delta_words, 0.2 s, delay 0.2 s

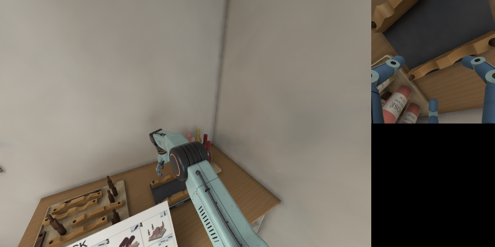R -98 634 627, 21 98 2, -81 17 55, 104, tips 0 -60 147, 52 30 147, -52 30 147. Base. Camera 743, 0 44 90, 100 0 0

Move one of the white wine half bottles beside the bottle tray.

R right 17 up 15 near 1 tipnear 3 ccw 29 tipright 14 open 1t500500500i500500500m500500500
